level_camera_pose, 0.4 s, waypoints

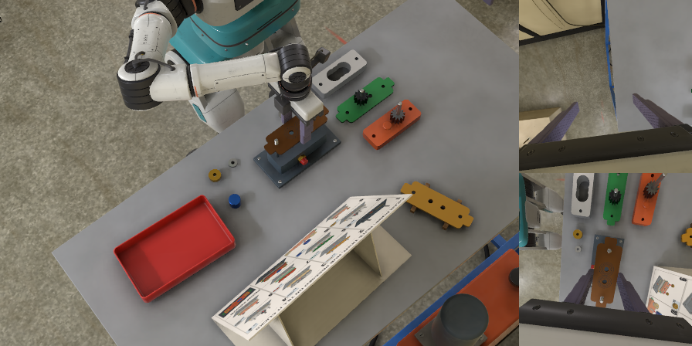R -4 1523 848, 0 100 0, 62 0 -79, 56. L 511 1503 1215, 0 100 0, -76 0 -65, 128. Base. Camera 2562, -5 90 43, 100 6 0
R499881462500600500562500421056 L628876554500600500424500435128 B500500500

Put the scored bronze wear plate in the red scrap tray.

R499876462500600500562500421046
